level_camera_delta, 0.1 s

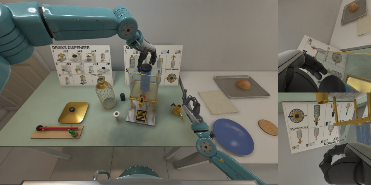R 278 381 309, 43 -55 72, -71 28 65, 0, tips 33 78 94, 29 110 121, 5 40 64. L 35 303 424, -2 100 -1, -71 -2 -71, 72, tips 15 -3 124, 22 -91 126, 4 -90 125. Base. Head 0 50. Camera 1371, 0 77 64, 100 0 0

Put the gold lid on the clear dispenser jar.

R500500500t500500500i500500500m500500500 L499472500500500500499t500500500i500500500m500500500 B500500500
